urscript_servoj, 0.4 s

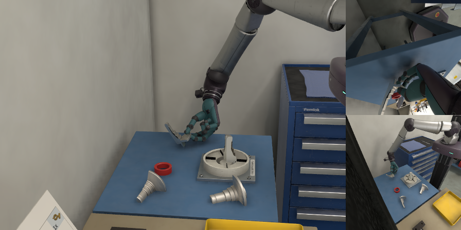R joints 49 85 -5 59 49 70 75, 508 -293 38, 74 63 -24, -48 25 -84, 1, tips 17 36 124, 28 51 125, 7 55 125, -10 43 56, -22 42 51. Torso joints 888. Base. Camera 576 1156 690, -1 -93 -37, -100 2 -3
servoj([0.8617, 1.4824, -0.0901, 1.0306, 0.8577, 1.2249, 1.3064])
rq_move(251)
set_thumb([0.017, 0.036, 0.124])
set_index([0.028, 0.051, 0.125])
set_middle([0.007, 0.055, 0.125])
set_ring([-0.010, 0.043, 0.056])
set_little([-0.022, 0.042, 0.051])
set_torso([0.888])
set_base([0.000, 0.000, 0.0000])

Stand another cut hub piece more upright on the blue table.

servoj([0.8633, 1.4893, -0.0879, 1.0335, 0.8634, 1.2156, 1.3053])
rq_move(254)
set_thumb([0.020, 0.066, 0.111])
set_index([0.019, 0.036, 0.118])
set_middle([0.006, 0.045, 0.120])
set_little([-0.021, 0.041, 0.051])
